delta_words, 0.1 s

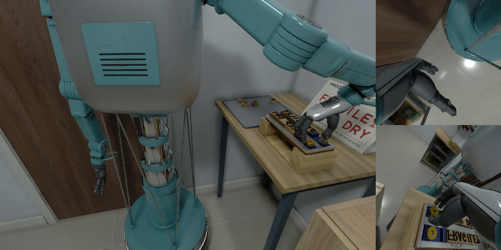R 370 358 486, 0 100 0, -99 0 16, 32, tips 15 23 124, 21 71 125, 4 71 125. L -435 726 611, -4 57 -82, 25 -79 -56, 96, tips 15 12 123, 21 -106 124, 4 -106 125. Base. Camera 1268, -1 52 85, 100 3 0

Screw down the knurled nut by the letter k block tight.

R down 5 tipaway 0 open 1t500500500i500500500m500500500 L right 0t500500500 B500500500
